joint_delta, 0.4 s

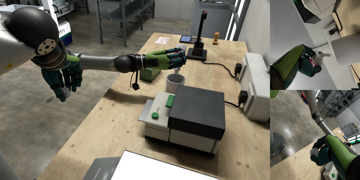R joints 89 12 -78 76 117 -80 -55, 489 91 208, 0 0 -100, -50 87 0, 22, tips 14 29 124, 20 65 125, 4 66 125, -12 60 121, -27 62 109. L joints 29 36 -17 79 -46 -26 8, 732 494 150, 58 81 -5, -78 55 -29, 36, tips 19 -22 124, 21 -73 125, 4 -73 125, -13 -70 121, -28 -67 110. Camera 804 -209 502, -28 75 -59, 94 34 -1

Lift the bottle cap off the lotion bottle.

R500500500500500500500485t503528489i500479492m500491497r500500500l500500500 L495494501496437511498485t502453479i499527491m501516495r501505499l500500500
